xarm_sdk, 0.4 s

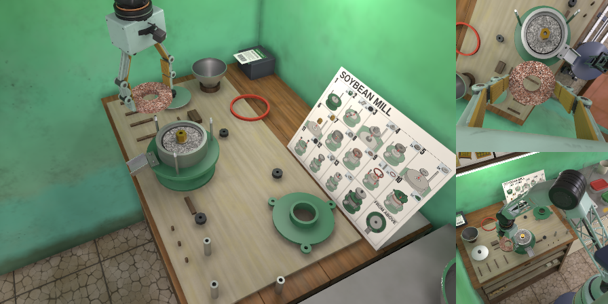R 632 390 213, 0 1 -100, -93 -38 -1, 124. Base. Camera 463 -462 835, 31 62 -72, 90 -44 0
arm.set_servo_cartesian([631.7, 390.4, 213.2, -179.7, 0.6, -68.0])
arm.set_gripper_position(599)
base.move(0.0, 0.0, 0.0)

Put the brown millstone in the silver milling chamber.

arm.set_servo_cartesian([654.8, 297.6, 220.5, -179.9, 0.2, -68.1])
arm.set_gripper_position(539)
